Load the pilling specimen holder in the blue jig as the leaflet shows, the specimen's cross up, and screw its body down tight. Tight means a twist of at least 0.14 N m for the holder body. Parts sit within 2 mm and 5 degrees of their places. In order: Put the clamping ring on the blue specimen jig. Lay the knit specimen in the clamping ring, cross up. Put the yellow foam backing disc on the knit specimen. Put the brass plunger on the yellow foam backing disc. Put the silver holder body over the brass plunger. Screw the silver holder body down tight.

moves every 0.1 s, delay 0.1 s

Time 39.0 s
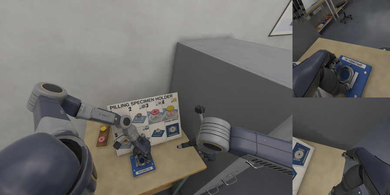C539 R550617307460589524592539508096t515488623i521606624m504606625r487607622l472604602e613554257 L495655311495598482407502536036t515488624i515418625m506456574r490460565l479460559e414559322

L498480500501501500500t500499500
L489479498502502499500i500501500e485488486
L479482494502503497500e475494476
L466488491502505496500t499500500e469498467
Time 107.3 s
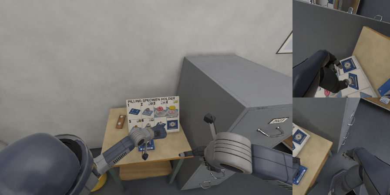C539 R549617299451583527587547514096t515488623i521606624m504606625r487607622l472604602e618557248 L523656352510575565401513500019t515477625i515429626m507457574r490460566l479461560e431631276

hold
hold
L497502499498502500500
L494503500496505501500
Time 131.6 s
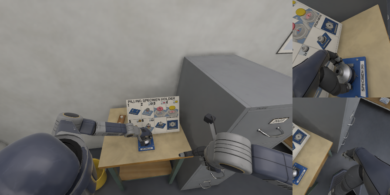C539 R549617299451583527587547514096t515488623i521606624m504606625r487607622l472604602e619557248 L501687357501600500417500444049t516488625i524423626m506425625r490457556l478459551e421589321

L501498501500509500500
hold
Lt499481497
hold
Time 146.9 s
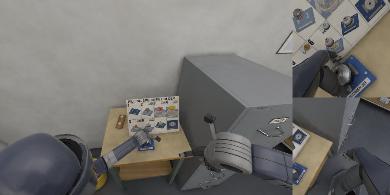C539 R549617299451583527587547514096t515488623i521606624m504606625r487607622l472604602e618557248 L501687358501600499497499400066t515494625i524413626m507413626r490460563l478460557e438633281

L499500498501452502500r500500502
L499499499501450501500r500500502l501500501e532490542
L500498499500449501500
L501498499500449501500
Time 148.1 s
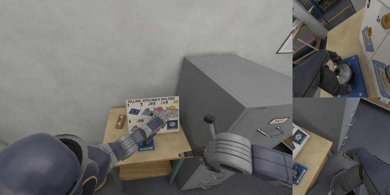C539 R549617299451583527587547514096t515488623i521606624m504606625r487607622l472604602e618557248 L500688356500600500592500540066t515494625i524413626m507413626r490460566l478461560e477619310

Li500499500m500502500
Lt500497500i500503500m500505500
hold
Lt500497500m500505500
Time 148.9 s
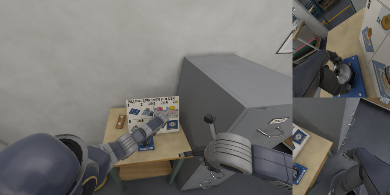C539 R549617299451583527587547514096t515488623i521606624m504606625r487607622l472604602e618557248 L500688357500600500592500540055t515490625i524417626m506421626r490460566l478461560e477619310

Lt500501500m500500499
Li500505499
Li500506499
Li500502500
Lt500494500i500502500m500503500
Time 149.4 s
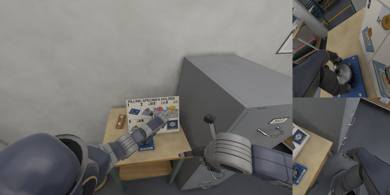C539 R549617299451583527587547514096t515488623i521606624m504606625r487607622l472604602e618557248 L500688357500600500592500540053t515491625i524422626m506422625r490460566l478461560e477619310

Lt501487499i499505499m500506499r500500497l501500498
L499499500500516500500t501481498i499509499m500508499
L498499501500538499500r500500497l501499497
L498499501501551499500t501482497i499511498m500509498r500500497l501500497
L499500501501554499500r500500497e463519479
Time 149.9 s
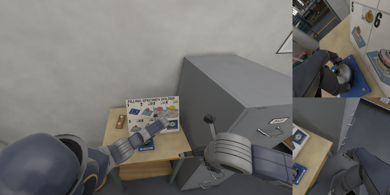C539 R549617299451583527587547514096t515488623i521606624m504606625r487607622l472604602e618557248 L499688357501600499600499504050t514488625i523423626m506424625r490460563l479461557e472623307

L500500501500554499500t503482498r500500497l500500498
L500500500500554499500t503481498i500509499r500500497l500500498
L501501499500553499500e463513466
L502501499500551499500r500499497l500499498
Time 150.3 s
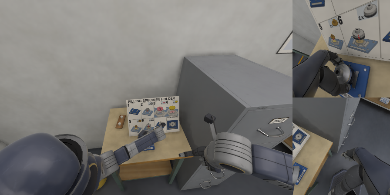C539 R549617299451583527587547514096t515488623i521606624m504606625r487607622l472604602e619557248 L500688357501600499572499430049t515488624i524424625m506425625r490460559l479461554e456631296

L502501499500549499500e473509462
L502500498501548499500e476505466
L503500499500548499500r500499499l500499499
L503500499500551499500e459485506
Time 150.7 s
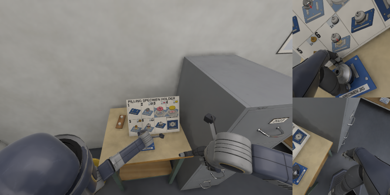C539 R549617299451583527587547514096t515488623i521606624m504606625r487607622l472604602e619557248 L500688358500600499506499400049t514488624i524423625m506424625r490459557l479460552e443634280

L502500499500551499500
L500500498500544499500t505481497r499499499l500499499
L500500498500538499500e463456547
L500500498500532499500
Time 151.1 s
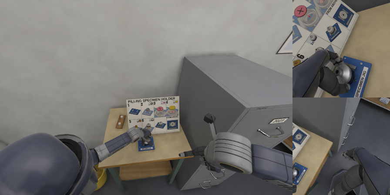C539 R549617299451583527587547514096t515488623i521606624m504606625r487607622l472604602e619557248 L501688357500600500440500420049t514488624i524424625m506424625r490458556l478458551e425624288

L500499499499518499500
hold
L500499498500500500500
hold
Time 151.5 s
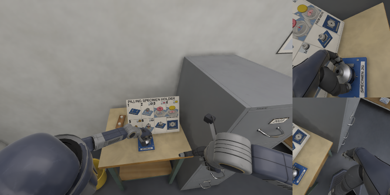C539 R549617299451583527587547514096t515488623i521606624m504606625r487607622l472604602e619557248 L501688357501600500423500436049t516488624i524423626m506425625r490458556l478458551e418612301

hold
Lt501487499i499507499m500506499r500499500
Lt500496500i500502500m500502500
L500499499500499500500t500501500i500499500m500499500r500501500
L500499499500496500500t500502500i500498500m500498500r500501500
L500500498500490500500t500503500i500496500m500497500
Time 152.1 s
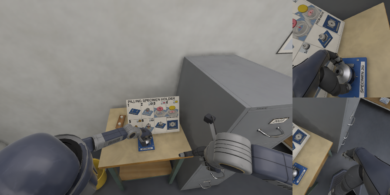C539 R549617299451583527587547514096t515488623i521606624m504606625r487607622l472604602e619557248 L501688357501600500424501435051t515489624i524423626m506424625r490458556l478458551e418612300

L500500498499482500500t500504500i500495500m500495500
L501500499499472501500t500505500i500492500m500491500r500501504l500501501
L500499500500463501500t500502500l501502505
L500499500501456501500r500501507l500502504e548537460
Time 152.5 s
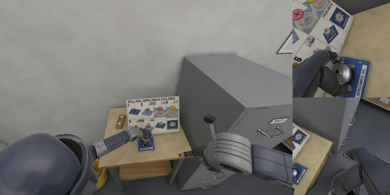C539 R549617299451583527587547514096t515488623i521606624m504606625r487607622l472604602e619557248 L501688357501600499443499418061t515493624i524417626m506418625r490459557l478458551e424623290

L499499499500451501500l501502506
L499500498500450502500r500500504e544515495
L498501497500452502500i499500500r500500502l501501504
L498500499501453502500r500500502e523495536
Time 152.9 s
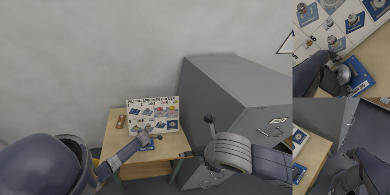C539 R549617299451583527587547514096t515488623i521606624m504606625r487607622l472604602e618557248 L500688358501600499510498401066t515494624i524413626m506413625r490460564l479461558e443635278

L498499500500451502500l500500501
L499498500500449501500r500500501
L501498499500449501500
L501497498500450501500e538482535
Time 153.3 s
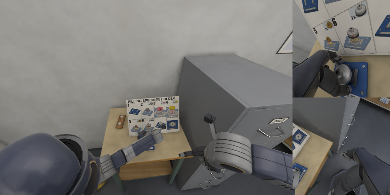C539 R549617299451583527587547514096t515488623i521606624m504606625r487607622l472604602e619557248 L500688357501600499574499433066t515494624i523413626m506413625r490460566l479461559e455632293

L501497498500450501500
L500498498500449500500
L501499498499449500500
L501499498499459500500
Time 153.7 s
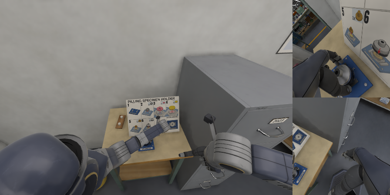C539 R549617299451583527587547514096t515488623i521606624m504606625r487607622l472604602e618557248 L499688357500600500600500503066t515494624i523413626m506413625r490460566l478461559e470624305

L501498498500479500500
hold
hold
hold
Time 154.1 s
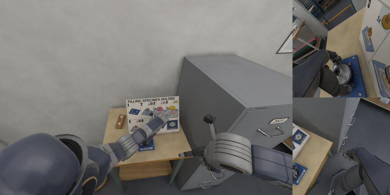C539 R549617299451583527587547514096t515488623i521606624m504606625r487607622l472604602e618557248 L500688356500600500592500540066t515494624i523413626m506413625r490460566l478461559e477620309

hold
hold
L499500500
L498500500
hold
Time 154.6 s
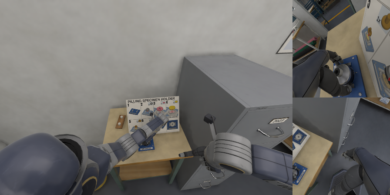C539 R549617299451583527587547514096t515488623i521606624m504606625r487607622l472604602e618557248 L500688357500600500592500540066t515494624i523413626m506413625r490460566l478461559e477619310

hold
hold
Lt500495500i500504500m500505500
hold
Lt500495500i500504500m500505500
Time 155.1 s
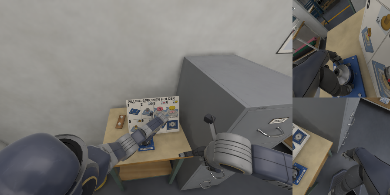C539 R549617299451583527587547514096t515488623i521606624m504606625r487607622l472604602e618557248 L500688357500600500592500540064t515493624i523414626m506414625r490460566l478461559e477620310

Lt499500500i500504500m500505500
Li500505500m500505500
L499499499t500501500m500505500
Li500505500m500505500
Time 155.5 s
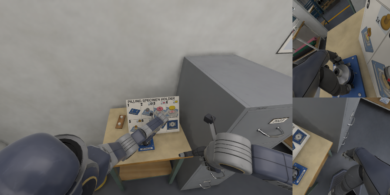C539 R549617299451583527587547514096t515488623i521606624m504606625r487607622l472604602e618557248 L500688357500600500592500540056t515491624i523419626m506421625r490460566l478461559e477619310

Li500505500m500505500
Li500505500m500499500
Li500502500m500499500
Lt500493500i500503499m500503499
Lt500486499i500506498m500508498r500500497l501499498
Lt501481498i499509498m500510497
Lm500509498r500500497l501499497
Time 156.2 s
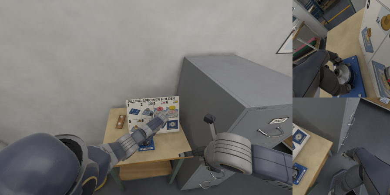C539 R549617299451583527587547514096t515488623i521606624m504606625r487607622l472604602e618557248 L500688357500600500592500540051t515490624i524425625m506424625r490460565l479461559e477619310

Lt501482498i499510499m500510498r500500497
L500498498l500500498
Lr500500497l500500498
Lt500482498r500500497l500500498
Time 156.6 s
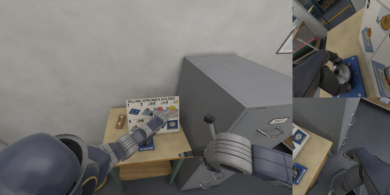C539 R549617299451583527587547514096t515488623i521606624m504606625r487607622l472604602e618557248 L500688357500600500592500540049t516489624i524425625m507424625r490460561l479460556e477620310

hold
Lr500499497l500499498
L500498499500502500500
L500499499500519500500
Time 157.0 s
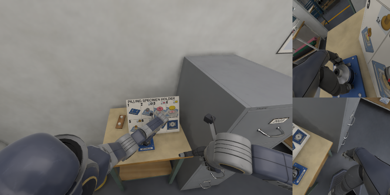C539 R549617299451583527587547514096t515488623i521606624m504606625r487607622l472604602e618557248 L500688357500600500592500539049t516489624i524425626m507424625r490459558l478460553e477620310

L499499500500539499500i499510498r500499499l500499498e477515487
L499499499500548499500
L500499499500550499500
L500500499500550499500r499499499
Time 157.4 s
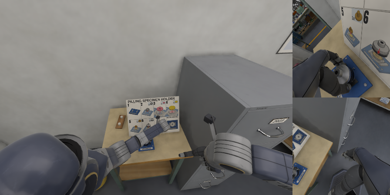C539 R549617299451583527587547514096t515488623i521606624m504606625r487607622l472604602e618557248 L500688357501600499599499484049t516489624i524425625m507425625r490458557l478458551e469625304

L500500499501550499500e463515473
L501500499501550499500
L501500499500550499500
L501501498500549499500e474511459
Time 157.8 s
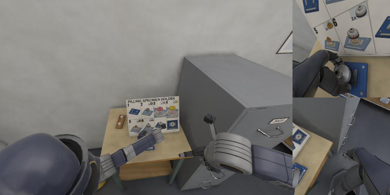C539 R549617299451583527587547514096t515488623i521606624m504606625r487607622l472604602e618557248 L500688357501600499562499421049t516489624i524425625m507425625r490458556l478458551e453632292

L501500498501547499500
L501500498500547499500e481503469
L502500498500548499500t496482498r500499500e472495489
L501500498501547499500
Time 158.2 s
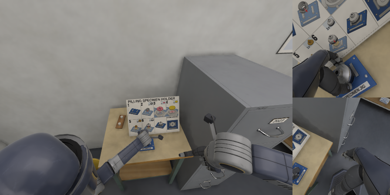C539 R549617299451583527587547514096t515488623i521606624m504606625r487607622l472604602e619557248 L500688358500600499496499400050t520489625i524425625m506425625r490458556l478458551e444635276

L501500498500546498500t493482498e450472533
L500500498500538499500
L497500500500520500500t491483497
Lt488483497
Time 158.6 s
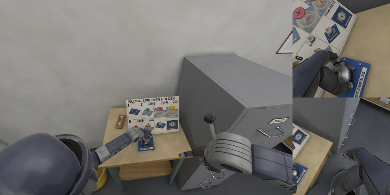C539 R549617299451583527587547514096t515488623i521606624m504606625r487607622l472604602e618557248 L502688357500600500441500420047t522488625i524427625m506425625r490457556l478458551e426626286

L495500501500501500500
Lt488484497i499507499m500511497
hold
L494500503500505500500t488485497
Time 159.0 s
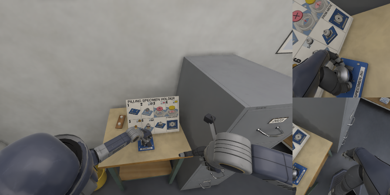C539 R549617299451583527587547514096t515488623i521606624m504606625r487607622l472604602e618557248 L502688357501600500439500421046t520487624i524428625m506424626r490457556l478458551e425625287

L494500502500518500500
L494500503500523501500
L492499505500514501500
hold
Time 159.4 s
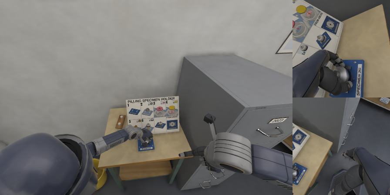C539 R549617299451583527587547514096t515488623i521606624m504606625r487607622l472604602e618557248 L502688356501600499423500437044t523486624i523429625m506425625r490457556l478458551e420618296

hold
Lt488488498i500504499m501510497
L492499505501501501500t494495500i500502500m500504499
Lt500501500i500499500m500499500
Lt499502500i500498500m500498500
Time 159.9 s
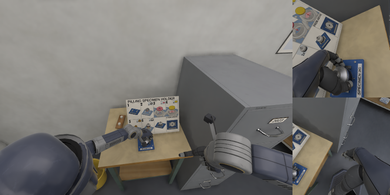C539 R549617299451583527587547514096t515488623i521606624m504606625r487607622l472604602e618557248 L502688356501600499422500437044t524485624i524428625m506424625r490457556l478458551e419616297

Lt498504500i499498500m500498500
Lt499504500i499498500m500497500
Lt496510500i499488500m500490500r500502503l500501503
Lt494511500i499482499m500487499r500503504
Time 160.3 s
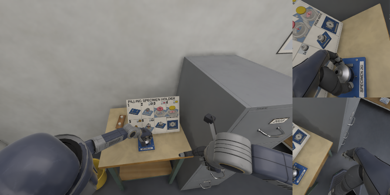C539 R549617299451583527587547514096t515488623i521606624m504606625r487607622l472604602e619557248 L501688357500600500421500438053t524489624i524423626m506421626r490457556l478458551e419615297

Lt493507500i500484499r500502506l501502506
Lt495502500i500494500m500495500l501500503
Li501501500l500500503
Lr500500502l500500502
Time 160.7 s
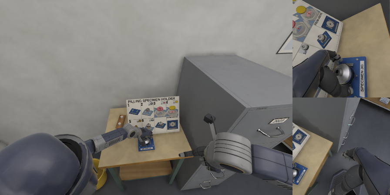C539 R549617299451583527587547514096t515488623i521606624m504606625r487607622l472604602e619557248 L501688357500600500421500438077t517499624i523406625m506408625r490460562l478460556e419615298

L501498499t499500500r500500502
L501492499r500500502
L500485499r500500502l501500501e495494504
L498476498501500499500e491492501
